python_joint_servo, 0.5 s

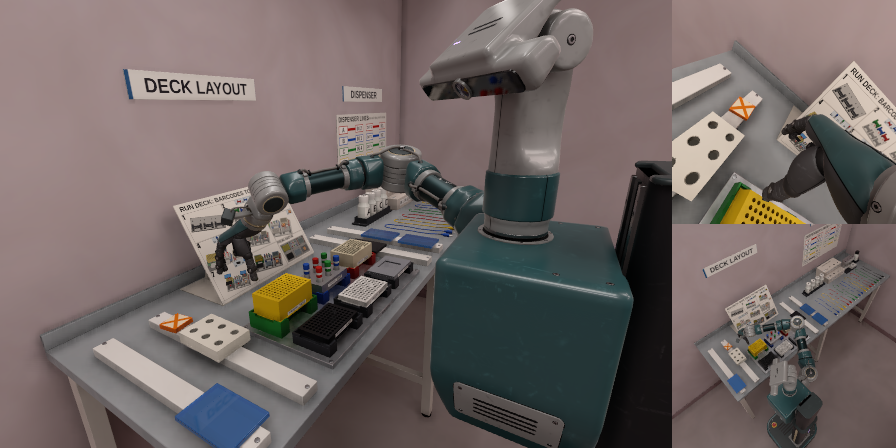R joints 108 35 -104 95 71 -66 63, 631 -63 139, 0 -1 -100, 100 6 0, 86, tips 15 -2 125, 24 99 126, 6 99 126, -10 41 65, -21 39 59. Torso joints 595. Base. Camera 18 442 489, 52 -80 -30, -84 -54 -4
arm.servo_j([1.877, 0.604, -1.815, 1.659, 1.242, -1.146, 1.099])
arm.gripper.move(0.086)
arm.move_thumb(0.015, -0.002, 0.125)
arm.move_index(0.024, 0.099, 0.126)
arm.move_middle(0.006, 0.099, 0.126)
arm.move_ring(-0.010, 0.041, 0.065)
arm.move_little(-0.021, 0.039, 0.059)
torso.move(0.595)
base.move(0.000, 0.000, 0.000)

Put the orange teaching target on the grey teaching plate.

arm.servo_j([1.749, 0.264, -1.789, 1.161, 1.296, -1.031, 0.905])
arm.gripper.move(0.076)
arm.move_thumb(0.015, 0.002, 0.125)
arm.move_index(0.024, 0.094, 0.126)
arm.move_middle(0.006, 0.092, 0.126)
arm.move_ring(-0.010, 0.040, 0.066)
torso.move(0.596)
